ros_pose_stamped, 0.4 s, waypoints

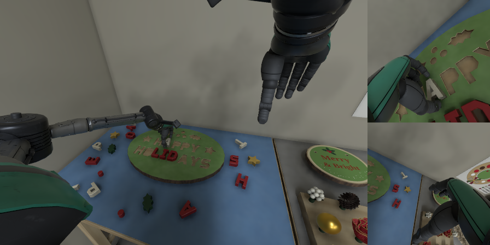R 425 67 381, 0 0 -100, 100 0 0, 96, tips 15 -12 123, 21 106 124, 4 106 125, -13 107 122, -28 104 102. L 553 456 35, 0 4 -100, -97 -25 0, 38, tips 15 -9 124, 15 -81 125, 7 -42 70, -10 -40 62, -22 -40 55. Base. Head 33 29. Camera 113 50 521, 69 48 -55, 55 -84 -5
right_pose: {position: {x: 0.4254, y: 0.0667, z: 0.3808}, orientation: {x: -0.707, y: -0.707, z: 0.002, w: 0.000}}
right_gripper: {position: 0.0960}
right_thumb: {thumb_x: 0.0149, thumb_y: -0.0120, thumb_z: 0.1231}
right_index: {index_x: 0.0211, index_y: 0.1056, index_z: 0.1242}
right_middle: {middle_x: 0.0039, middle_y: 0.1062, middle_z: 0.1253}
right_ring: {ring_x: -0.0126, ring_y: 0.1067, ring_z: 0.1216}
right_little: {little_x: -0.0282, little_y: 0.1043, little_z: 0.1022}
left_pose: {position: {x: 0.5531, y: 0.4559, z: 0.0354}, orientation: {x: -0.790, y: 0.613, z: 0.013, w: 0.013}}
left_gripper: {position: 0.0378}
left_thumb: {thumb_x: 0.0150, thumb_y: -0.0089, thumb_z: 0.1243}
left_index: {index_x: 0.0152, index_y: -0.0809, index_z: 0.1250}
left_middle: {middle_x: 0.0067, middle_y: -0.0424, middle_z: 0.0705}
left_ring: {ring_x: -0.0098, ring_y: -0.0398, ring_z: 0.0618}
left_little: {little_x: -0.0220, little_y: -0.0401, little_z: 0.0554}
base: {forward: 0.0000, left: 0.0000, turn_left: 0.000}
head: {pan: 0.580, tilt: 0.511}

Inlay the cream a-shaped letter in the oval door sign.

right_pose: {position: {x: 0.4254, y: 0.0669, z: 0.3807}, orientation: {x: -0.707, y: -0.707, z: 0.002, w: 0.000}}
left_pose: {position: {x: 0.5531, y: 0.4559, z: 0.0499}, orientation: {x: -0.790, y: 0.613, z: 0.012, w: 0.013}}
left_gripper: {position: 0.0390}
left_thumb: {thumb_x: 0.0153, thumb_y: -0.0088, thumb_z: 0.1243}
left_index: {index_x: 0.0152, index_y: -0.0803, index_z: 0.1251}
left_middle: {middle_x: 0.0067, middle_y: -0.0435, middle_z: 0.0740}
left_ring: {ring_x: -0.0098, ring_y: -0.0403, ring_z: 0.0657}
left_little: {little_x: -0.0210, little_y: -0.0388, little_z: 0.0596}
base: {forward: 0.0001, left: 0.0000, turn_left: 0.000}
